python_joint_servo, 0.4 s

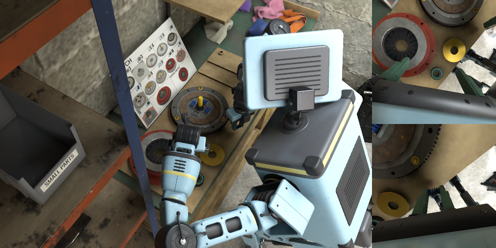R joints 145 26 -97 129 -74 80 -51, 346 -66 73, 0 0 -100, -47 -88 0, 27. L joints 151 59 -92 126 112 -79 5, 422 190 172, 15 -30 -94, -89 -45 0, 110. Torso joints 305. Base. Camera 89 724 1237, 31 -48 -82, -84 -55 0
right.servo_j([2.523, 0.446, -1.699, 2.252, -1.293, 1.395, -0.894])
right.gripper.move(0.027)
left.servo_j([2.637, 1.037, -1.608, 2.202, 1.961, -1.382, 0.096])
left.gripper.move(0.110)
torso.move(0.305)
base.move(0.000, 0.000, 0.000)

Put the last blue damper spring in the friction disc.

right.servo_j([2.568, 0.393, -1.714, 2.101, -1.233, 1.403, -0.748])
right.gripper.move(0.000)
left.servo_j([2.640, 1.036, -1.606, 2.201, 1.964, -1.385, 0.096])
torso.move(0.304)
